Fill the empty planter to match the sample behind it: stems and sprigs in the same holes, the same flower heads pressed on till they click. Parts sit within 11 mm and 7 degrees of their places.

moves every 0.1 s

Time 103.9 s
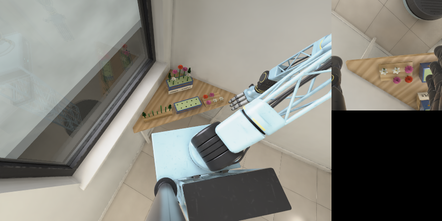C565 R645718365500600500401500485152t500408676i530590678m500590678r470590678e624543323

hold
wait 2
R500499500e499501498
Re498501496
Re497502495
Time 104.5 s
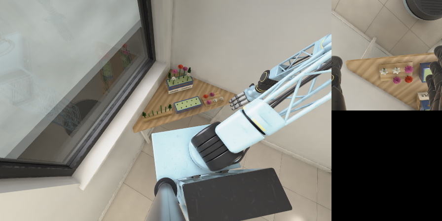C565 R645716365500600500401500485152t500408676i530590678m500590678r470590678e624542322

Re497502495
Re497503494
Re497504493
Re496504492
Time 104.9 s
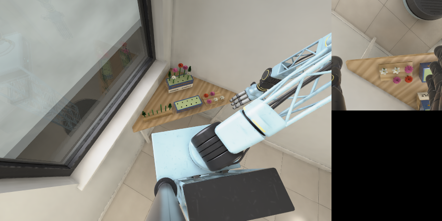C565 R645712365500600500401500485152t500408676i530590678m500590678r470590678e623539320

Re495504491
Re495505490
Re494506489
R500499500e493506489
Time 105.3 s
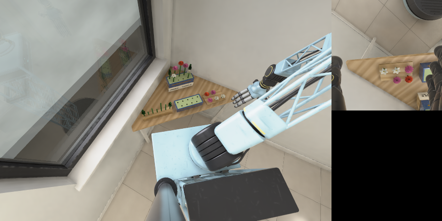C565 R645705365500600500401500485152t500408676i530590678m500590678r470590678e620534316

Re493507488
Re493508488
Re492509488
Re491509488
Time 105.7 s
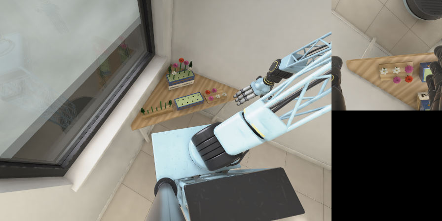C565 R645697366500600500401500485152t500408676i530590678m500590678r470590678e617529311

Re491510488
Re491510488
Re491510488
Re490510489
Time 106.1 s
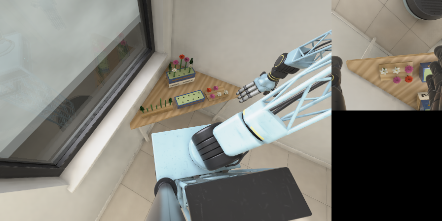C565 R645687365500600500401500485152t500408676i530590678m500590678r470590678e613524307

Re490511489
Re490511489
Re490511490
Re490511490
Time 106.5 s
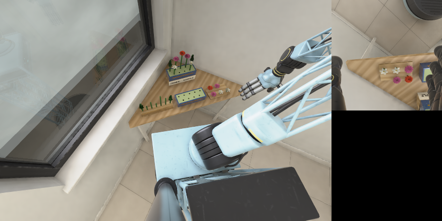C565 R645680366500600500401500485152t500408676i530590678m500590678r470590678e608521302

Re489512491
Re489513491
Re489513491
Re489513491
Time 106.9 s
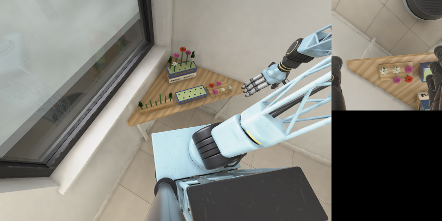C565 R645669366500600500401500485152t500408676i530590678m500590678r470590678e603516298

Re488513492
Re488514492
Re488514492
Re489514492
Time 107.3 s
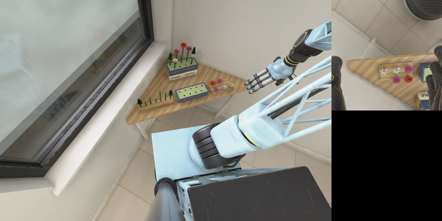C565 R645660366500600500401500485152t500408676i530590678m500590678r470590678e598512295

R500500500e489514493
Re489514494
Re489515494
Re490514495
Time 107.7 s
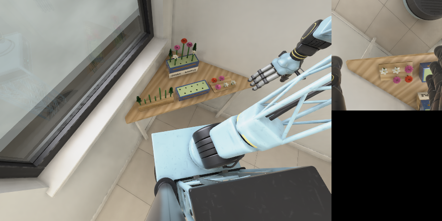C565 R645651366500600500401500485152t500408676i530590678m500590678r470590678e593510292

Re492512496
Re493510497
R500501500e494509497
Re495508498
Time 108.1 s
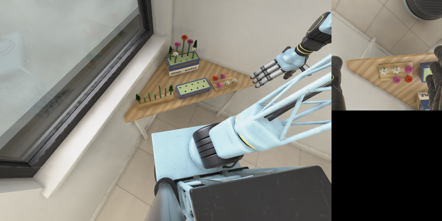C565 R645646365500600500401500485152t500408676i530590678m500590678r470590678e590508290

Re496507498
hold
Re498505499
hold
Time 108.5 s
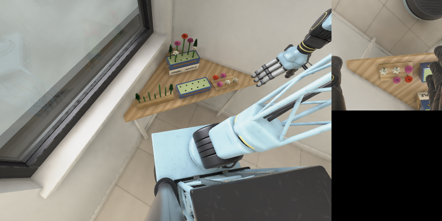C565 R645643366500600500401500485152t500408676i530590678m500590678r470590678e588508290

hold
hold
hold
Ri500501500r500501500
Ri500507497r500507497
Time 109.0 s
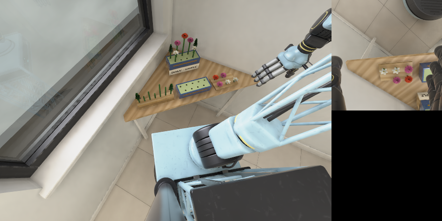C565 R645643365500600500401500485152t500408676i530591678m500590678r470591678e588508290

Ri500517491r500517491
Ri500523487r500523487
Ri500517490r500522487
Ri500516489r500519487
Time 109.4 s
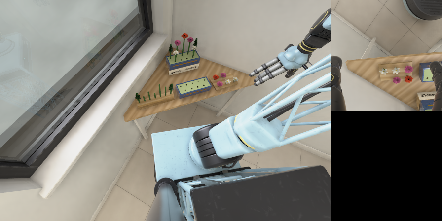C565 R645643365500600500401500485152t500407676i530613666m500590678r470616664e588508290

Ri500513490
Rr500506495
Rr500503497
Rr500502498
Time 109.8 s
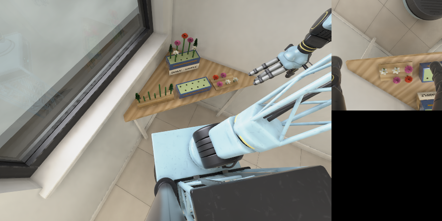C565 R645643365500600500401500485152t500407676i530624657m500590678r470624658e588508290

Re495501503
Re492500506
Re492499507
Re493498507
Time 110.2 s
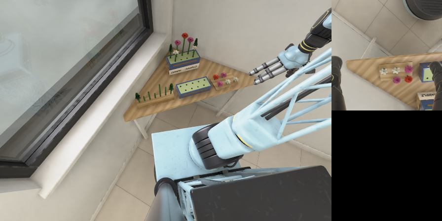C565 R645643366500600500401500485152t500407676i530624657m500590678r470625657e586508291

Re493499507
hold
Re493499507
hold
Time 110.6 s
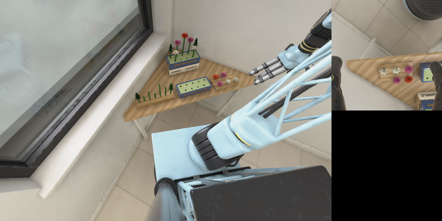C565 R645643366500600500401500485152t500407676i530624657m500590678r470625657e583507294

Re493499508
hold
R500500500e492499508
Re492500508
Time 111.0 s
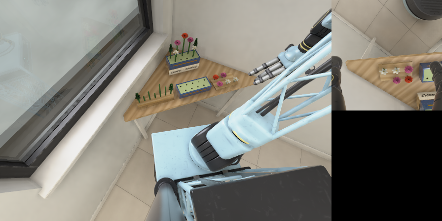C565 R645643365500600500401500485152t500407676i530624657m500590678r470625657e580507297

hold
Re494500506
hold
Re493500508
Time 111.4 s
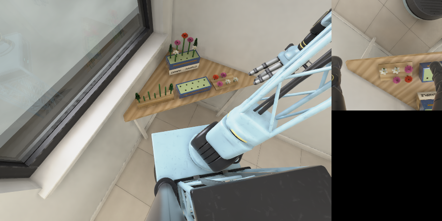C565 R645643366500600500401500485152t500407676i530624657m500590678r470625657e578507299

hold
Re493500508
R500500500t500501500m500499500
R492497501t500504500m500496500
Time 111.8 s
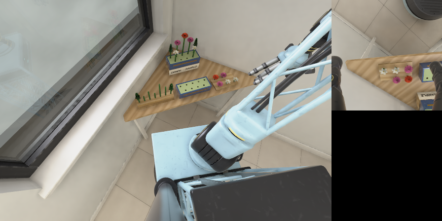C565 R645643366500600500401500485152t500408676i530624657m500589678r470625657e575507302

R483494501500499500500t500508500m500493500
R470488502501498500500t500510500m500491500
R459484504502498500500t500510500m500490500
R452482505502498500500t500509499m500490499
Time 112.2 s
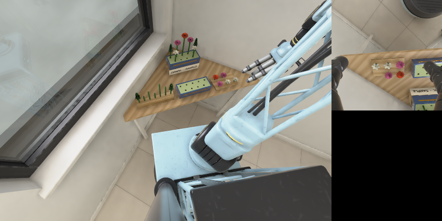C565 R631637367500600502401500483134t500420677i530624657m500577679r470625657e567503297

R450481505502497501500t500507499m500490499
R450481505501497501500t500506499m500490499
R450481504501497501500t500506500m500490500
R449481504502497502500t500507500m500494500
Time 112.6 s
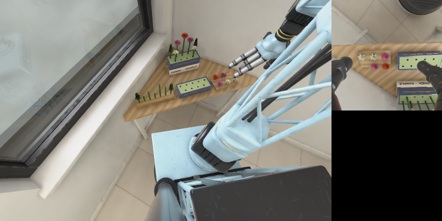C565 R609629369500600504402501479114t500427676i530625657m500565678r470625657e555500287

R449481505502497502500t500508500m500494500
R450481505502497502500t500509500
R450481505t500503501i500499500m500489501r500499501
R449481505501497501500t500497500i500500499m500499500r500500499
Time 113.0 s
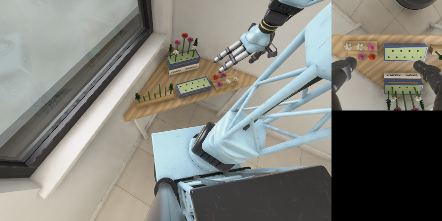C565 R591622371499600507403501476102t500434676i530624658m500559678r470624657e545499276

R449481505502497501500t500499500i500501499r500500499
R450481505502497502500t500504500m500504500r500501499
R450481505502497502500
R453482505502497502500
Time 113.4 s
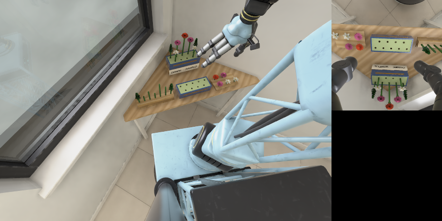C565 R567613374498599510404501471101t500436676i530625656m500560678r470625656e538499266

R456483505
R466486504501498501500
R476491503
R487495502
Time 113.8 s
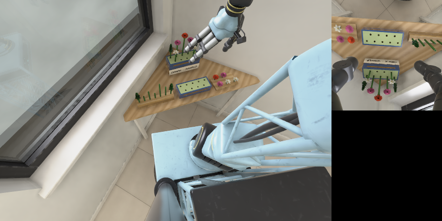C565 R554608375497599511405501469101t500437676i530625656m500561678r470625656e535499261

hold
hold
hold
R492505499500498501500m500499500
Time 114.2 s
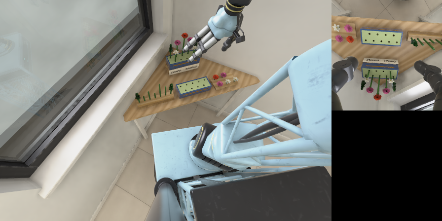C565 R553608376497599511405500469101t500437676i530625656m500561678r470625657e535499261

R482510498500496501500t500504500m500496500
R471518498500493500500t500508500m500492500
R463525497501490500500t500511500m500490500
R459530497500488501500t500509500m500489500
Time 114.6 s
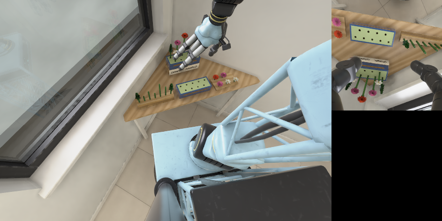C565 R542615375496599511408500460087t500443676i530625656m500554678r470625657e536499262

R459531496500486502500t500507499m500489500
R459533497500485502500t500505499m500488500
R459533497500484501500t500507500m500488500
R459534497500483501500t500509500m500488500
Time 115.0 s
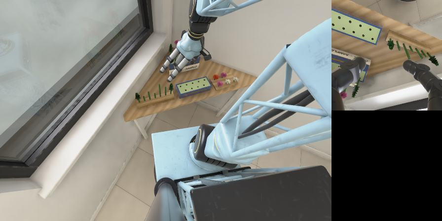C565 R522631374492599509421499439063t500451676i530625656m500538678r470625657e539499270

R459534497500483502500t500511500m500488500
R460534496500483502500t500512500m500488500
R460533497500482502500t500512500m500495500
R459534497500482502500t500512500m500495500
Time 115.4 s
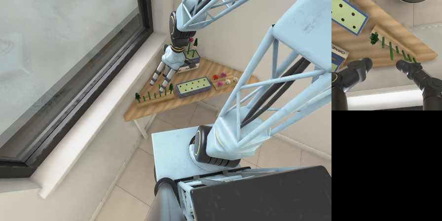C565 R507643372489599506436498423041t500463676i530625657m500527678r470625657e541499285

R459534497500482502500t500508500m500499500
R459534496500482501500t500506498i500497503m500486496r500497503e502509549
R460534497500483501500t500501500i500499500m500498500r500500501e500512552
R460534498499484502500t500503500e495515552
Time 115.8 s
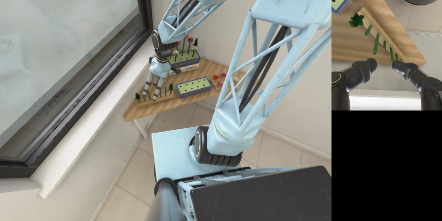C565 R488660371487599502461496408026t500471675i530623659m500520677r470624657e541503305

R459534497499484502500t500506499i500499500m500494498r500499501e489517551
R459534497500485501500t500515495i500499501m500479491r500496504
R459534497500487501500t500501501i500505495m500503501r500501499
R461531497500488501500t500498502i500503497
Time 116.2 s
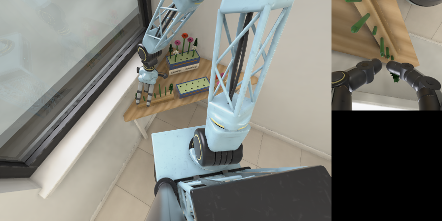C565 R470674370486599497481495402012t500478674i530619662m500514675r470623659e534511326

R466529497500490501500i500505496
R477525498500494501500
R487522499500497501500
R495519500t500499500i500505496
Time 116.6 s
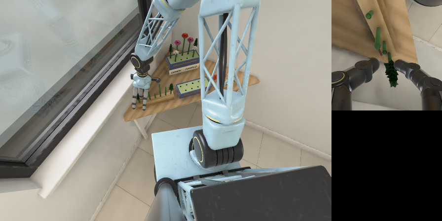C565 R462685369486599496490494401025t500475676i530622660m500523678r470625657e526519338

R499518499
R500511500
hold
R500499500
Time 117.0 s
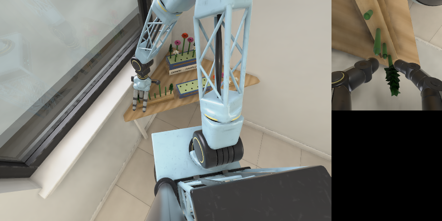C565 R461689369486599496490494401026t500474676i530625657m500523678r470625657e523522342

hold
R500501500
R501505501500499500500
R501511502
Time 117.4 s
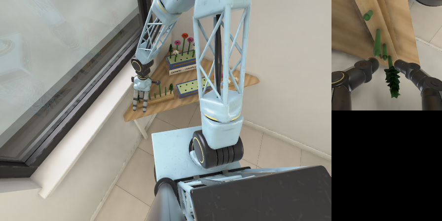C565 R462690369486599496490495401026t500474676i530625657m500523678r470625657e523522342

R501516502
R500518501t500502500m500498500
R501514500t500505500m500495500
R500509499t500505500m500495500
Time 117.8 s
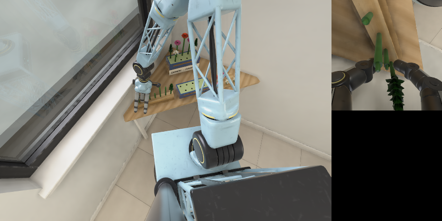C565 R462697370486599496490494401020t500477676i530625657m500521678r470625657e520526347

R500504499t500505500m500495500
R500502500t500505500m500495500
Rt500505500m500495500
Rt500505500m500495500
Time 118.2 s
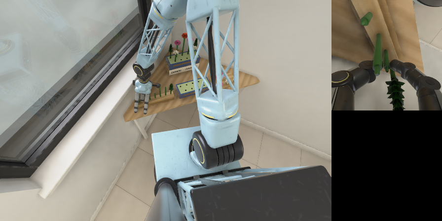C565 R462698370486599496490494401010t500482676i530625657m500516678r470625657e519527347

Rt500505500m500494500
Rt500501499m500498499
Rt500511495i500496503m500482491r500497502
Rt500522489i500493506m500466481r500494505
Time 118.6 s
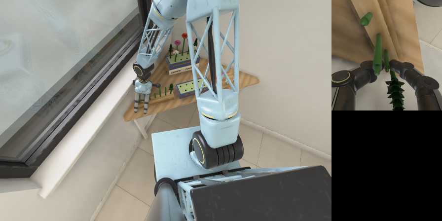C565 R462698370486599496490495401005t500484675i530622659m500512678r470623659e519527347

Rt500529484i500493506m500457472r500493506
R500495500i500492506m500458473r500492506
R501489500i500492506r500492506
R501482500i500492506r500492506
